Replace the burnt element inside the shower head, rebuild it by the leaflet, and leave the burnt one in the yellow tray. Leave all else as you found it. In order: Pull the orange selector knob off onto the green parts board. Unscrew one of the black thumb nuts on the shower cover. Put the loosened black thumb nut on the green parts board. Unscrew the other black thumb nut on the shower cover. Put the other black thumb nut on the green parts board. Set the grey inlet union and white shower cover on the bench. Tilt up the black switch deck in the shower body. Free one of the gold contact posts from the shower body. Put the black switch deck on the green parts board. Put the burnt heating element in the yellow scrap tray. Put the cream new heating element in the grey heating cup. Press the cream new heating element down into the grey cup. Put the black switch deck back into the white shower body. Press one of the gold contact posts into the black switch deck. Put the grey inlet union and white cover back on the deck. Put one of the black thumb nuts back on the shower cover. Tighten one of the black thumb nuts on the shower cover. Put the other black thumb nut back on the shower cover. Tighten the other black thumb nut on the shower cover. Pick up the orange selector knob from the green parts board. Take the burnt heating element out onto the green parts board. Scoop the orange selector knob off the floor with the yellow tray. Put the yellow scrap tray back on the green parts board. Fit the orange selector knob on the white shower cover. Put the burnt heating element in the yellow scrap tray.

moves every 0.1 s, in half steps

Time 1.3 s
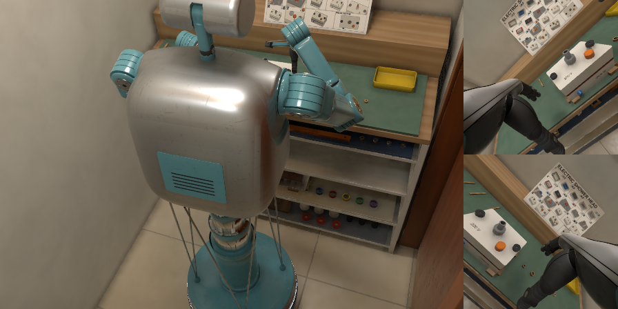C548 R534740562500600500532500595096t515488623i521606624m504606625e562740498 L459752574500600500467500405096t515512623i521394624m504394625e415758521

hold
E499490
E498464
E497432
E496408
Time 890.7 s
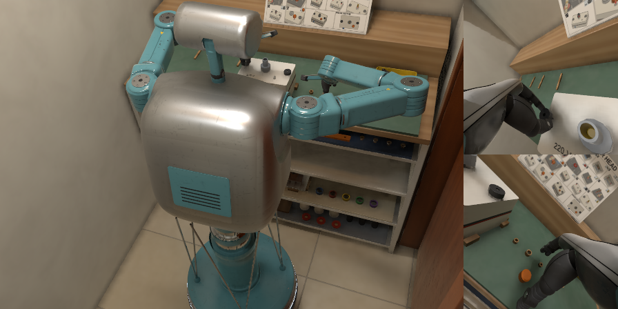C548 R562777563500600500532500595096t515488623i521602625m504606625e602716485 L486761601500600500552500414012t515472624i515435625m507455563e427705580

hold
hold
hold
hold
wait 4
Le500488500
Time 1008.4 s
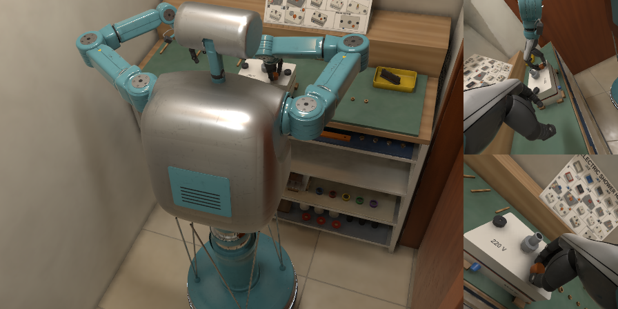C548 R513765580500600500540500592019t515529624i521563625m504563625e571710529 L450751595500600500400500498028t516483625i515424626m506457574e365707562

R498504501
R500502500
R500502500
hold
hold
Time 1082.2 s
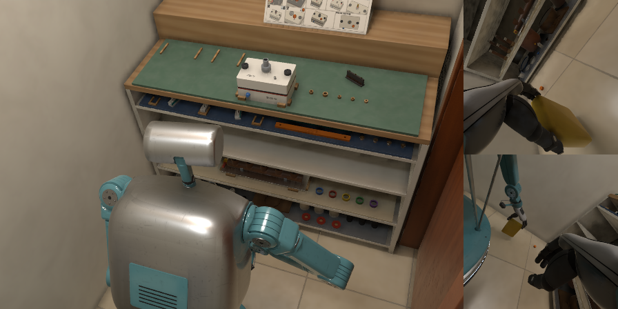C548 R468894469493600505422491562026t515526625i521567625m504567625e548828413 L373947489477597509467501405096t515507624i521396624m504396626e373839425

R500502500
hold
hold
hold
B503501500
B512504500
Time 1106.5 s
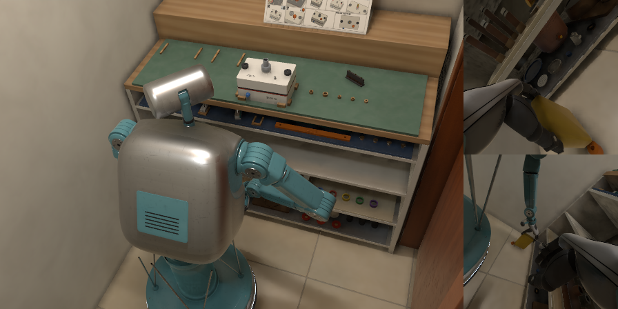C548 R464894532493600505422491562026t515526625i521567625m504567625e545828476 L383958582488599508463503407096t515507624i520396623m504396627e372848522

hold
L499500502
hold
L501500503
L501502503
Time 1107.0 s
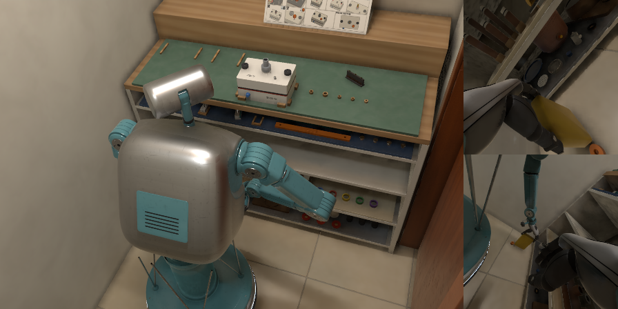C548 R464894532493600505422491562026t515526625i521567625m504567625e545828476 L383958583488599508463503407096t515507624i520396623m504396627e372848523

hold
hold
L502502501
hold
Lt498477503m501516501
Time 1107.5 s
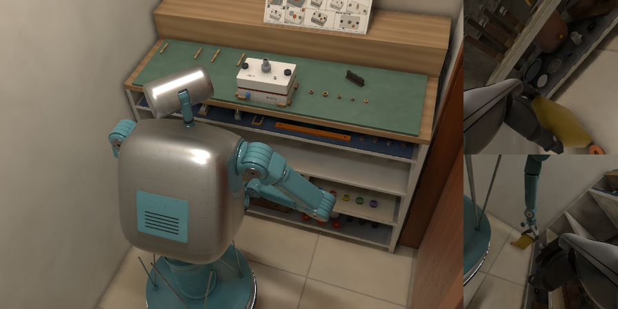C548 R464894532493600505422491562026t515526625i521567625m504567625e545828476 L383958583488599508463503407096t515507624i520396623m504396627e372848524

hold
hold
L498498499
L500496500
L500494500
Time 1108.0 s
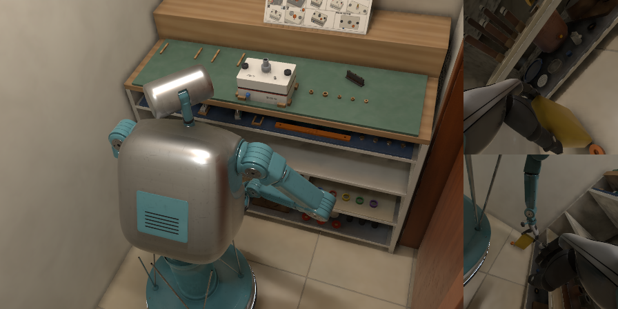C548 R464894532493600505422491562026t515526625i521567625m504567625e545828476 L383958583488599508464503407096t514507624i521396623m504396627e372848523

L503492499
L499492497
L496494494
L495496493
L495498491
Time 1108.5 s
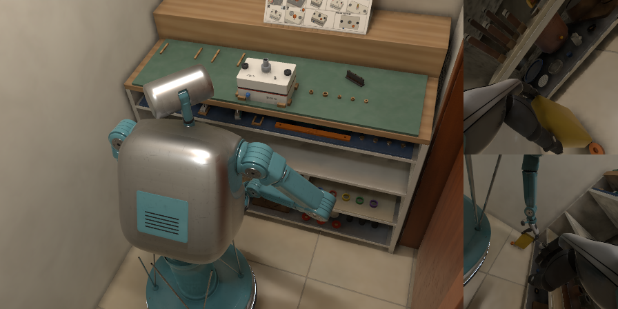C548 R464894532493600505422491562026t515526625i521567625m504567625e545828476 L382956582488599508464503407096t514507624i521396623m504396627e371848520

L497498492
L496498494
hold
Lt501477503
hold
hold
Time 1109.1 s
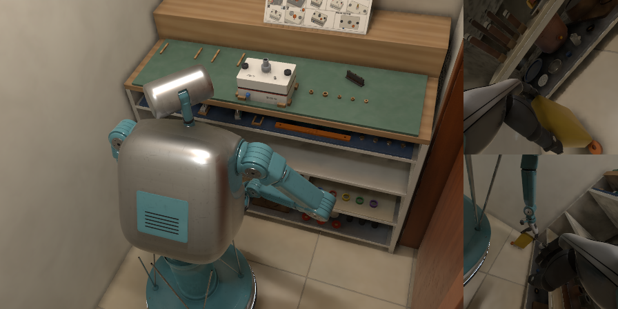C548 R464894532493600505422491562026t515526625i521567625m504567625e545828476 L382956581488599508464503407096t514507624i521396623m504396627e370848519

hold
hold
L502502501
hold
hold
L500502500
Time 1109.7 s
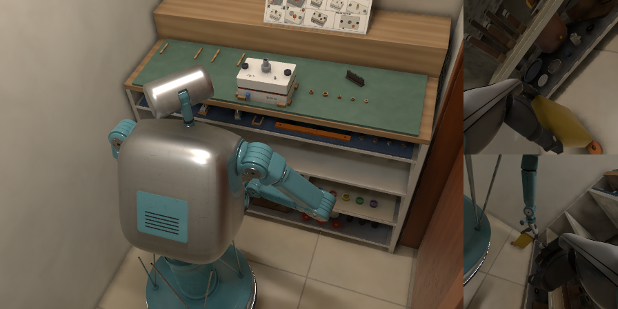C548 R464894532493600505422491562026t515526625i521567625m504567625e545828476 L382957581488599508463503407096t514507624i521396623m504396627e370848519

hold
L500502500
L501502498
L501502498
hold
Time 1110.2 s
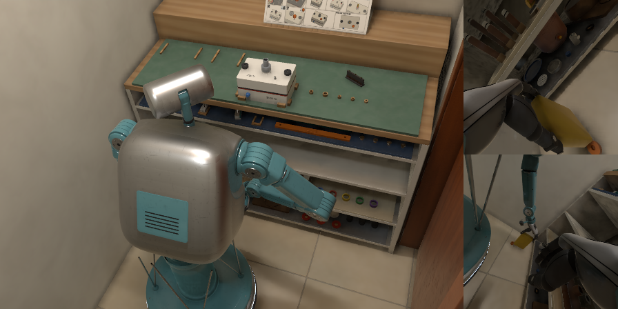C548 R464894532493600505422491562026t515526625i521567625m504567625e545828476 L382957581488599508463503407096t514507624i521396623m504396627e371848520

L500502500
hold
L499502502
hold
L500500500
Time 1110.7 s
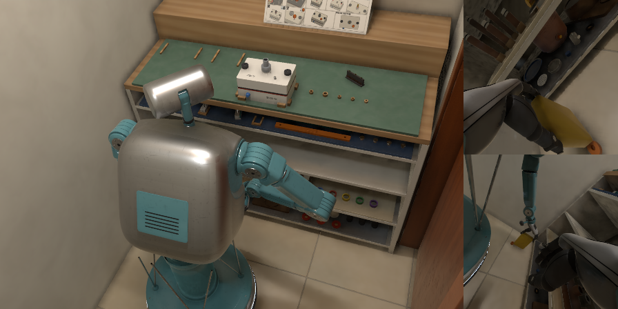C548 R464894532493600505422491562026t515526625i521567625m504567625e545828476 L382957581488599508464503407096t514507624i521396623m504396627e371848521

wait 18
Lt499478503i501510503m500517501
hold
hold
hold
hold
L499502502
L499504502
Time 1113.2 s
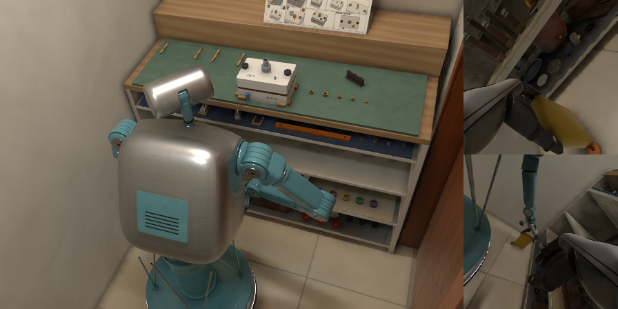C548 R464894532493600505422491562026t515526625i521567625m504567625e545828476 L382957581488599508464503407096t514508624i521395624m504396627e371848521

hold
L499504502
L501504503
L503502504
L503502504t502477503i499510502m500516500
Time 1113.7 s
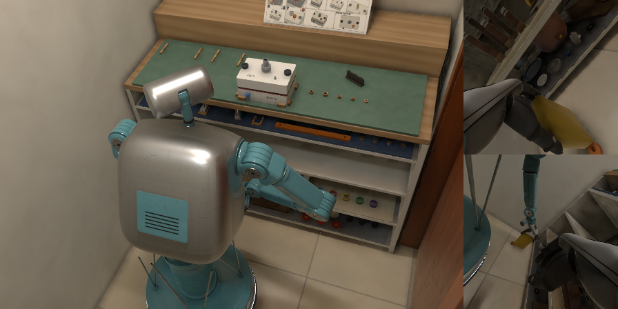C548 R464894532493600505422491562026t515526625i521567625m504567625e545828476 L382958582488599507464502407096t513508624i521396624m504397627e371848522

L502502505
L502502505
L500502504
L499502502
L499504502
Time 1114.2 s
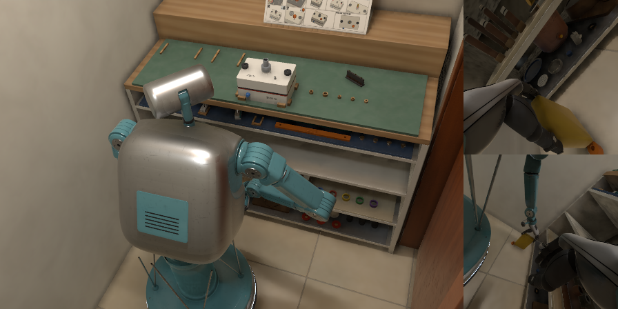C548 R464894532493600505422491562026t515526625i521567625m504567625e545828476 L383958583488599507464503407096t515507624i521396624m504397627e371848523

L501504503
L503506504
hold
L503502504
hold
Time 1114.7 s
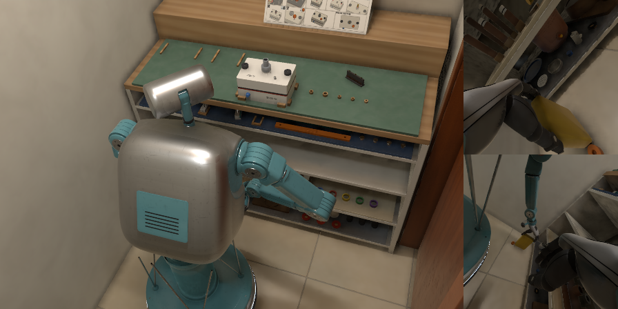C548 R464894532493600505422491562026t515526625i521567625m504567625e545828476 L383959584488599508463503407096t515507624i521396624m504397626e373848525

L502502505
hold
L500504504
L500504500t499477503
L502504501
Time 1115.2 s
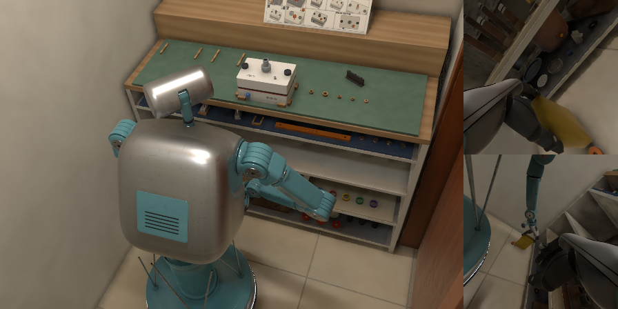C548 R464894532493600505422491562026t515526625i521567625m504567625e545828476 L383959585488599508464503407096t515507624i521396624m504397626e374848528

hold
L502502501
hold
hold
hold
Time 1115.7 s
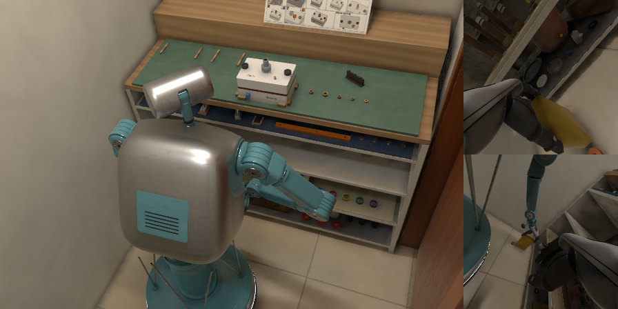C548 R464894532493600505422491562026t515526625i521567625m504567625e545828476 L384960585488599508464503407096t515507624i521396624m504397626e374848529

Lt498477503
hold
hold
hold
L500498500
L500494500
